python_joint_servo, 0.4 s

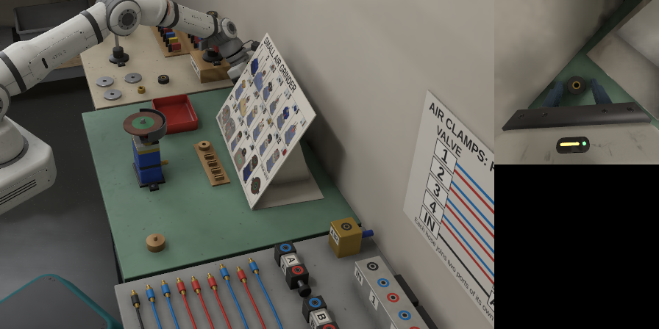R joints 9 70 51 -43 51 -89, 811 -236 21, 16 -56 -82, -96 -27 0, 55. Torso joints 544. Base. Camera -528 -1378 1128, 59 52 -62, 67 -74 1
arm.servo_j([0.155, 1.225, 0.895, -0.746, 0.888, -1.555])
arm.gripper.move(0.055)
torso.move(0.544)
base.move(0.000, 0.000, 0.000)

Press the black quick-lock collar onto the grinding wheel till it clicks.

arm.servo_j([0.155, 1.226, 0.893, -0.745, 0.889, -1.557])
arm.gripper.move(0.025)
